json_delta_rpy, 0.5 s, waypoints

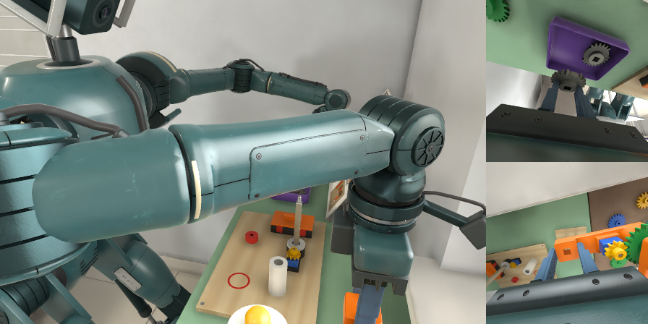R 541 -208 933, 0 0 -100, 0 -100 0, 39. L 381 437 824, -55 -4 -84, 6 -100 1, 31. Base. Camera 483 -530 1253, -23 88 -42, 97 25 0

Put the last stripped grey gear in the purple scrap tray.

{"right": {"position": {"x": -0.2, "y": -0.1, "z": 0.8}, "rotation": {"roll": -0.4, "pitch": 0.1, "yaw": 0.0}, "grip": 0.27}, "left": {"position": {"x": -2.2, "y": 14.0, "z": -28.1}, "rotation": {"roll": 0.4, "pitch": -0.2, "yaw": -3.8}, "grip": 0.20}, "base": {"forward": -0.1, "left": 0.0, "turn_left": 0.0}}
